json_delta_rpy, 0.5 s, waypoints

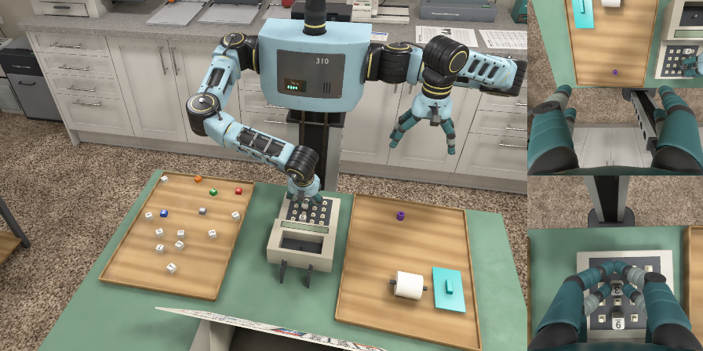R 354 36 62, -42 0 -91, 0 100 0, 0, tips 19 -6 130, 19 4 130, -19 17 130, -19 -12 130. L 357 314 300, 0 0 -100, 0 -100 0, 112, tips 19 66 131, 19 -66 131, -19 -66 131, -19 66 131. Base. Camera 1225 159 909, -73 -20 -66, -24 97 -4

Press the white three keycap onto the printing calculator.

{"right": {"position": {"x": -0.1, "y": 0.1, "z": -3.2}, "thumb": {"thumb_x": 0.0, "thumb_y": 9.9, "thumb_z": -4.8}, "index": {"index_x": 0.0, "index_y": -16.8, "index_z": -9.2}, "middle": {"middle_x": 0.0, "middle_y": -18.5, "middle_z": -7.4}, "ring": {"ring_x": 0.0, "ring_y": 17.6, "ring_z": -7.9}}, "left": {"position": {"x": 0.0, "y": 0.1, "z": 0.0}}, "base": {"forward": 0.1, "left": 0.1, "turn_left": 0.0}}
